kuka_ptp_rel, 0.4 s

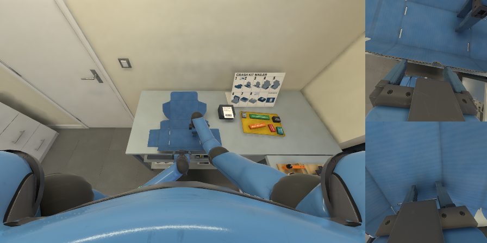R joints -15 24 53 0 -78 -76, 547 -93 15, 0 0 -100, 100 1 0, 50. L joints -53 -14 100 -30 -68 61, 362 6 54, 57 1 -82, 2 -100 0, 94. Torso joints 842. Base. Head 0 58. Camera 95 0 904, 53 0 -85, 0 -100 0

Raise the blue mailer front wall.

R: GRIP(50.0)
L: PTP_REL {A1 4.50, A2 2.64, A3 -0.63, A4 1.85, A5 0.43, A6 -5.32}
